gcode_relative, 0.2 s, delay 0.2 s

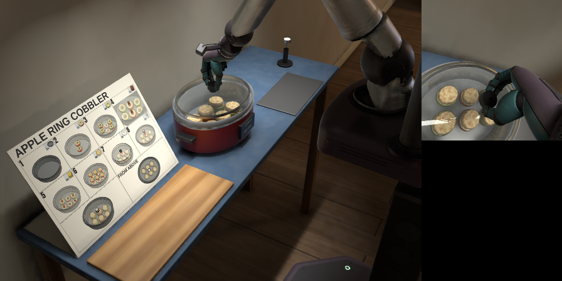R 553 -8 177, 0 0 -100, 91 -43 0, 26, tips 15 27 124, 24 68 126, 6 67 125, -10 42 56, -22 42 51. Base. Camera -172 1027 890, 47 -66 -59, -82 -57 -2

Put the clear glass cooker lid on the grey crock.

G91 G1 X0.7 Y-0.9 Z0.0 A0.0 B0.0 C0.0 S11.2
